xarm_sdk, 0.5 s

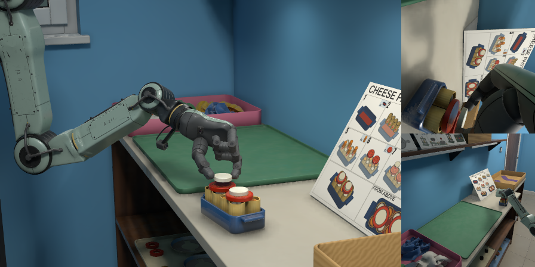R 268 -497 97, -49 -71 -50, 83 -55 -2, 20, tips 18 28 149, 20 81 151, 8 53 79, -14 50 71. Base. Camera -686 -1455 501, 66 71 -23, 73 -68 -2
arm.set_servo_cartesian([267.9, -497.2, 97.2, -177.7, 59.8, 58.3])
arm.set_gripper_position(151)
arm.move_thumb(18.1, 27.7, 148.8)
arm.move_index(20.5, 81.3, 150.7)
arm.move_middle(8.3, 53.1, 79.3)
arm.move_ring(-13.5, 50.4, 70.6)
base.move(0.0, 0.0, 0.0)

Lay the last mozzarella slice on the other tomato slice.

arm.set_servo_cartesian([267.7, -497.2, 89.4, -177.8, 60.0, 58.2])
arm.set_gripper_position(42)
arm.move_thumb(18.9, 34.2, 147.8)
arm.move_index(21.3, 74.6, 149.4)
arm.move_middle(8.3, 53.1, 81.5)
arm.move_ring(-13.5, 49.9, 72.2)
